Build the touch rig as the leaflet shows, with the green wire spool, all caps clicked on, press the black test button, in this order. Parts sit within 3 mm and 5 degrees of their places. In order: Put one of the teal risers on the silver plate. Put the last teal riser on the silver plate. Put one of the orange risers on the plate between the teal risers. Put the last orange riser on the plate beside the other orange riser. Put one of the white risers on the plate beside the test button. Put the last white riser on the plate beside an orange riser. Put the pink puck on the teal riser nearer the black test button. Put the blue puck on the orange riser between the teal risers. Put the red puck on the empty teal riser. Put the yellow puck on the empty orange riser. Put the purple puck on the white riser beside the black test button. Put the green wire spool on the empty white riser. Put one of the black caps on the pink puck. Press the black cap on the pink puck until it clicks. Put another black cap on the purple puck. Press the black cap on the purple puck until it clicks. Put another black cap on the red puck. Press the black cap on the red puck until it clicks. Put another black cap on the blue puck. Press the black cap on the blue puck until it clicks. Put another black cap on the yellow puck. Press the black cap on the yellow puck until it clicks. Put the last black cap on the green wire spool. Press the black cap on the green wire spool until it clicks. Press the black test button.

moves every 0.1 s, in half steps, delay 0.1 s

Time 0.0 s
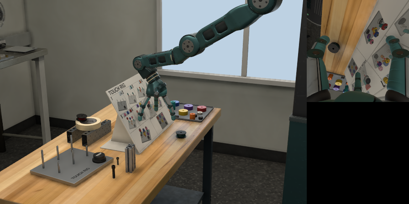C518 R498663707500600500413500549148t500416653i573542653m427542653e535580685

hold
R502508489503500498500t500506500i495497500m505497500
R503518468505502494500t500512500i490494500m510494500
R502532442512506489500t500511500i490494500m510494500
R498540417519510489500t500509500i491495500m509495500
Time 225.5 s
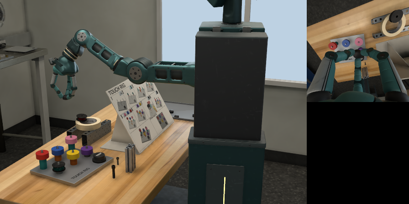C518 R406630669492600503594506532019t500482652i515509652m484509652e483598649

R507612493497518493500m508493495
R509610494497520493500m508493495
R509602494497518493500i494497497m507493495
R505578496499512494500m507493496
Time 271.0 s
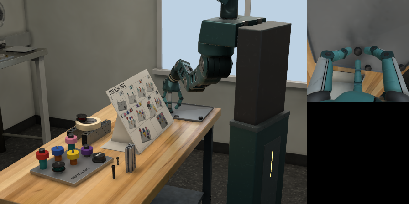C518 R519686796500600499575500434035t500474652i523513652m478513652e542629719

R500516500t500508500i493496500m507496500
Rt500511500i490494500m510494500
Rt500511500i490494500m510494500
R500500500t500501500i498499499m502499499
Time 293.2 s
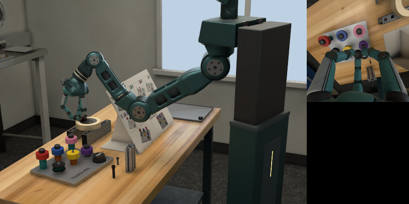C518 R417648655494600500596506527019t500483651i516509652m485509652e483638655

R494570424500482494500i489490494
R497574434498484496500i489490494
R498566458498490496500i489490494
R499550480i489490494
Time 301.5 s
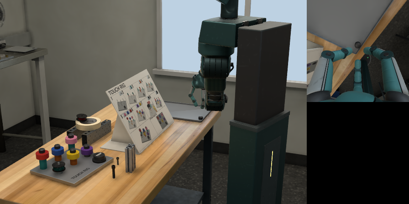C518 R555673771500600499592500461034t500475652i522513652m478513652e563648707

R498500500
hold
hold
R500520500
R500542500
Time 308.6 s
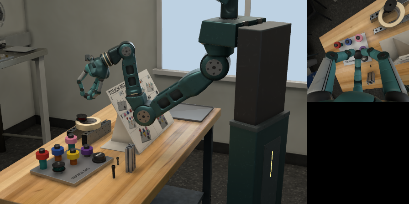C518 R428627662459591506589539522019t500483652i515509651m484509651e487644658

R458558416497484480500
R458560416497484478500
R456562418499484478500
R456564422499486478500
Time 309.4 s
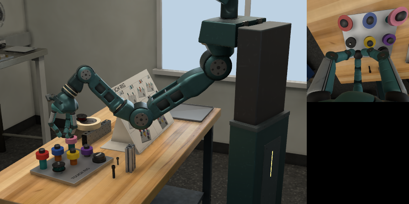C518 R410655627492600499591508541019t500483652i515509651m484509651e483639638

R479572473
R490552490500498498500
R498530500
hold
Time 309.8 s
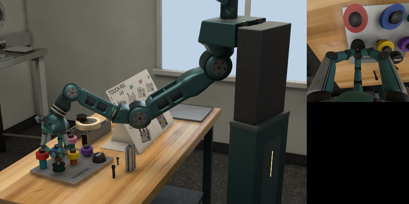C518 R405671620501600500589499545019t500483652i515509651m484509651e482637635

hold
hold
hold
hold
R498504502
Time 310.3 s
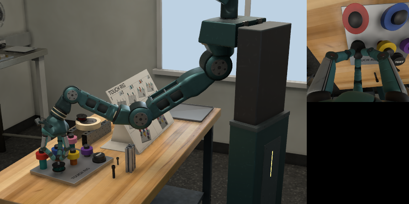C518 R405672620500600500589500545019t500483652i515509651m484509651e482638635

R496510502
R498514502
R500516500t500507497i491496496m509495496
R500516500t500502499i497498499m503498499
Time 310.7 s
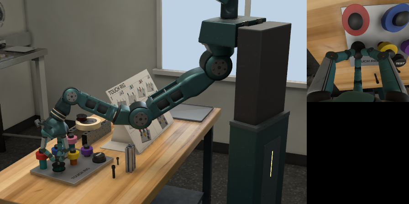C518 R404674620500600500589500545019t500483652i515509651m484509651e482638635

R500512500t500499500i501500500m499500500
R500508502t500499500m499501500
Rt500498500i501501500m499501500
R500494500t500498500i502501500m498501500
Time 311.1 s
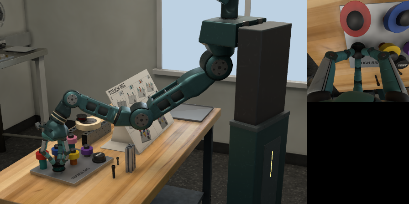C518 R405676620500600500589500545022t500481652i517510652m483510652e483639635

R500484500t500502500i499499500
R502480500t500504500i493496500m499500500
R502482500i492495500
R502488500t500504500i496498500
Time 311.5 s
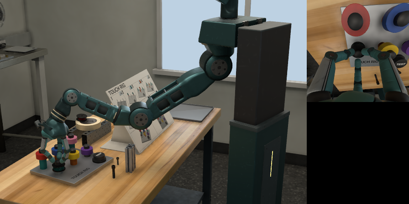C518 R405674620500600500589500545022t500482652i516509652m481511652e482638635

R500492500t500504500i497498500
Rt500504500
Rt500501500i497498499m502499500
R500502500t500505498i492495496m508495497
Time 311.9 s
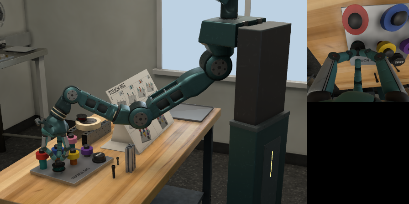C518 R405672620500600500589500545014t500487652i510506652m481511652e482638635

R500506500t500501500i499500500m503498500
R500512500m506497501
R500516500t500501500i500500501m499500500
R502518500t500506498i494497497m505497497
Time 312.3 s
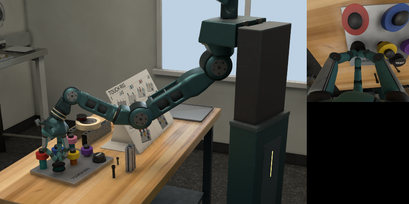C518 R405673620500600500589500545007t500489652i507504651m486508652e482638635

R502522498t500510495i489494494m510494494
Rt500508496m508496496
Rt500503499i497498499m502499500
hold
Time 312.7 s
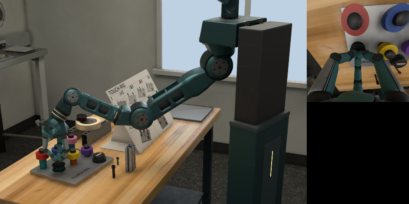C518 R405674620499600500589501545001t500491651i504502650m489506650e482639635

hold
R502498500t500502499i499499500m501500500
R508478508500500496500t500497500i504502501m498501501
R524458533500500496500t500492500i510506502m495503502
R549452560500500494500t500491501i511506502m494503503
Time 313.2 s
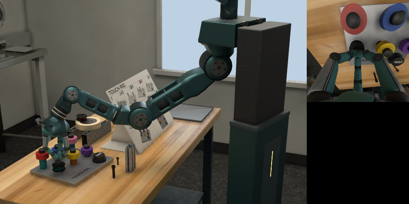C518 R406671621501600500589499546005t500489652i506504651m489507650e482638635

R566464577500496492500
R570480581498492492500t500503501i498499501m501499501
R570500579498494492500t500505500m505497500
R575518572500500496500t500506500i495497500
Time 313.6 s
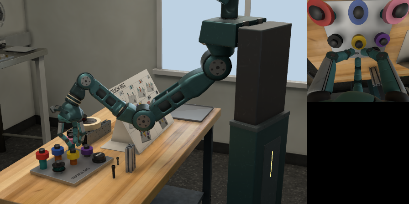C518 R420664638505600499587496548016t500484653i514508653m485509653e485643644

R582532550500508502500t500502499i498499499m502499499
R585542528502516506500t500505498i494497497m505497497
R566542505502516506500t500502500i499499500m502499500
R540536494500510504500t500503499i496498498m504498498
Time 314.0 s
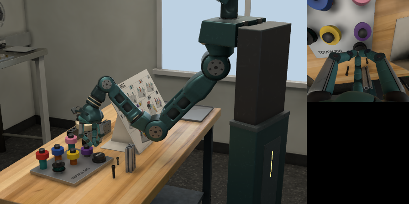C518 R437672647502600500591499541004t500490652i508505651m490506651e498656649

R516522493500504502500t500505497i492496496m508496496
Rt500499501i501501501m500500501
hold
hold
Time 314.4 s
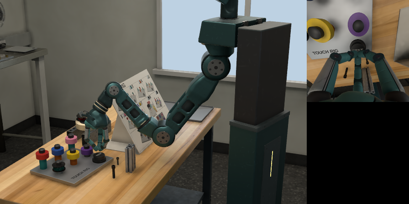C518 R440675646500600500592500539002t500490652i508504652m492505652e505662648

R502510498
R502520498
R500522500
R500520500
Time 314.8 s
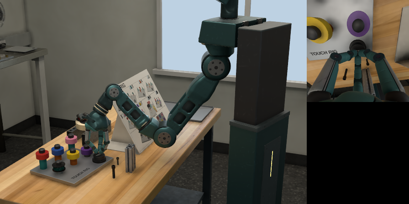C518 R440678646500600500592500539004t500489653i509505652m491505652e506663648

R500516500
R500512500
hold
hold
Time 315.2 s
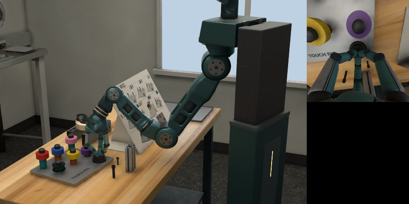C518 R440680646499600500592501539004t500490653i509505652m491505652e508664648

R500490500
R498470502
R488444507500496500500
R477424513500492500500t500498500i502501500m498501500
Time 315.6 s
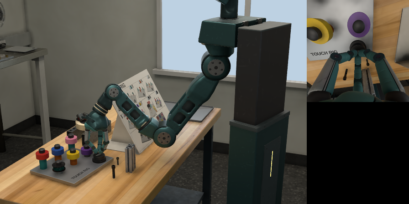C518 R440676646500600500592500539004t500489653i509505652m491505652e506663648

R469416513500494500500t500492500i507504500m493504500
R466414508t500487500i512507500m488507500
R464416498500502498500t500484500i515509500m485509500
R464422490500506498500t500483500i516509500m484509500
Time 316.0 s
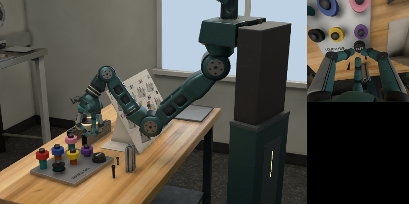C518 R433658648500600500591500542023t500479653i517510652m483510652e493652651

R473440489500506500500t500483500i516509500m484509500
R484460491t500483499i516509500m484509500
R492480496500502500500t500482499i516509500m484509500
Rt500482500i516509500m484509500
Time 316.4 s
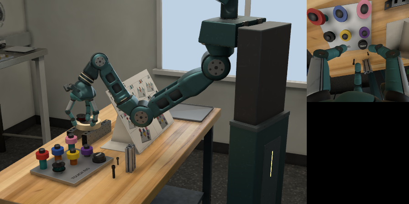C518 R428646646500600500592500539068t500457652i536521652m464521652e484641650

Rt500483500i516509500m484509500
Rt500483500i516509500m484509500
Rt500483500i516509500m484509500
Rt500482500i516509500m484509500
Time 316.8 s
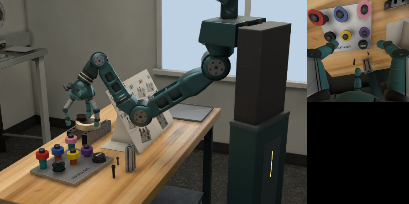C518 R427646646501600500592500539113t500434653i556532653m444532653e484641650

Rt500487500i514508499m485508499
Rt500492500
Rt500494500
Rt500497500i502501500
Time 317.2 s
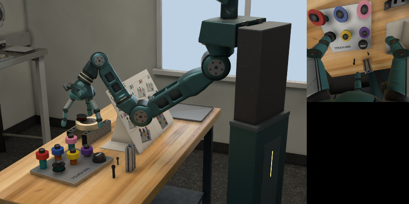C518 R427646646500600500592500539148t500417653i572541652m427542652e484641650

hold
Rt500501500
hold
hold
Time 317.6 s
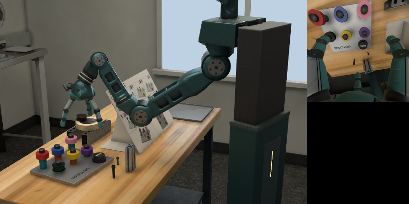C518 R427646646500600500592500539148t500416653i573542652m427542652e484641650

hold
hold
hold
hold
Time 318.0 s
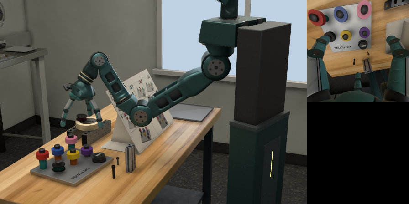C518 R427646646501600500592500539148t500416653i573542652m427542652e484641650

done
